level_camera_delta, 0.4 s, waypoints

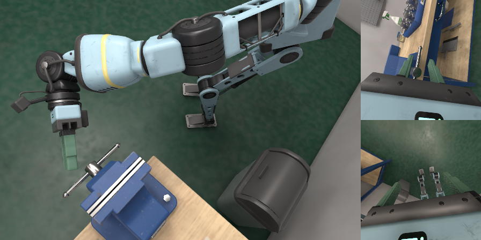R 18 411 723, 0 100 0, -9 0 100, 110. L -115 620 150, 20 33 -92, -31 91 26, 40. Camera 1558, 19 90 40, 98 -20 0

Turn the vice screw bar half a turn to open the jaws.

R500500500 L504499485500500500500
